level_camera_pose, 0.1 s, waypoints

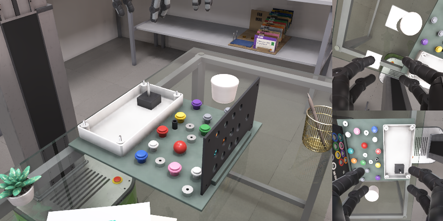R -62 209 737, 0 100 0, -84 0 54, 74, tips 18 -46 147, 18 44 147, -18 44 147, -18 -44 147. L 110 269 1018, 0 100 0, -23 0 -97, 45, tips 18 32 147, 18 -29 147, -18 -29 147, -18 29 147. Base. Camera 551, -1 55 84, 100 2 0
R485552434500600500416500554074t500500500i500500500m500500500r500500500 L528567505500600500477500403045t500500500i500500500m500500500r500500500 B500500500

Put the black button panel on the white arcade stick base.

R484552434500600500416500554055t500507500i500492499m500492499r500508499 L528567504500600499476500403034t500493499i500508498m500508498r500492498 B500499500
